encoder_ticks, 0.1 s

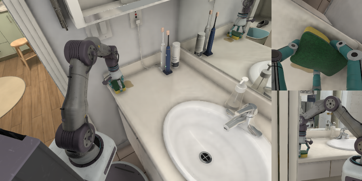R joints -3 37 91 51 -42, 462 24 836, 0 0 -100, 71 71 0, 55, tips 0 -37 124, 28 16 125, -28 16 124. Torso joints 513. Camera -135 -347 1446, 66 29 -69, 29 -95 -12
2011,2473,3088,2631,1573,55,0,-37,124,28,16,125,-28,16,124,513

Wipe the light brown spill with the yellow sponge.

2012,2477,3089,2627,1572,39,0,-33,123,22,13,123,-22,12,123,513
